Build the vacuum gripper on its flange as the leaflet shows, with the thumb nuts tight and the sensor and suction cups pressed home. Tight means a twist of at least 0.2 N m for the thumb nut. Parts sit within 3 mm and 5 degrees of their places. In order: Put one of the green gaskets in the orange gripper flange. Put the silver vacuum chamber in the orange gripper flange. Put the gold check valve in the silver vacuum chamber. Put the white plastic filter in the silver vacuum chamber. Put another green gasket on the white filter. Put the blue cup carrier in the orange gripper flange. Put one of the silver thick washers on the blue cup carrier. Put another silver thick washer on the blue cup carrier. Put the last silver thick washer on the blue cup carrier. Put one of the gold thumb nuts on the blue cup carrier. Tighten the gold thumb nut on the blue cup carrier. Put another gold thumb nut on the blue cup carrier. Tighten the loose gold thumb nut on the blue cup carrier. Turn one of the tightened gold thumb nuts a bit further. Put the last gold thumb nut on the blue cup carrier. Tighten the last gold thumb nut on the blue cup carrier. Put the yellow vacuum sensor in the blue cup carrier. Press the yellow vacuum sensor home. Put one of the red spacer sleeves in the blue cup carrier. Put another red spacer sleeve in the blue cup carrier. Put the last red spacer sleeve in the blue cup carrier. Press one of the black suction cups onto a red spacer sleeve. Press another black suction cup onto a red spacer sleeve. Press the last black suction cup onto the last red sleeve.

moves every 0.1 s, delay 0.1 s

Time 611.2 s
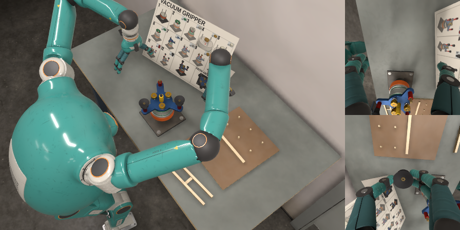C560 R537773435504600504425505435031t500475646i512523647m488524646e520725360 L456781486499600500582501557126t500584640i512417641m488417641e394727526

R475494514500499500500
R475494513
R475494513500499500500
R475495513
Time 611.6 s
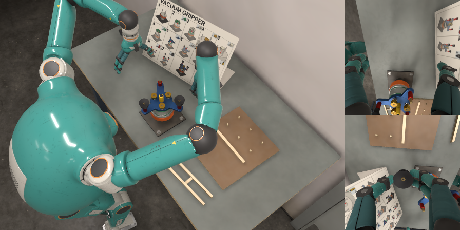C560 R527770441504600504425505434031t500475646i512523647m488524646e518723365 L456781486499600500582501557126t500584640i512417641m488417641e394727526

R474497514500499501500
R473498514
R473499513500499500500
R474500512500498500500
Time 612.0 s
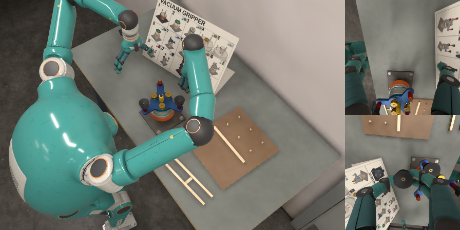C560 R515768447503600504426505433031t500475646i512523647m488524646e516721370 L456781486499600500582501557126t500584640i512417641m488417641e394727526

R474500513e492494513
R474500513500499500500
R474500512500499500500
R474500513500499500500
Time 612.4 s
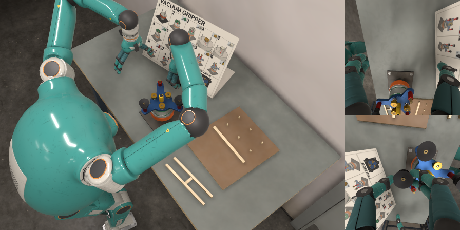C560 R505769452503600504427505431031t500475646i512523647m488524646e513719376 L456781486499600500582501557126t500584640i512417641m488417641e394727526

R474500513500499500500
R474501513500498500500
R474501512
R477504511
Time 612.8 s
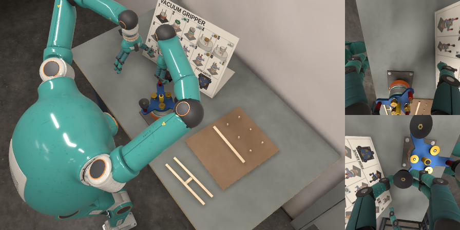C560 R492769458504600504429505430031t500475646i512523647m488524646e509718383 L456781486499600500582501557126t500584640i512417641m488417641e394727526

R481507509
R486509507
R491508504
R496505502
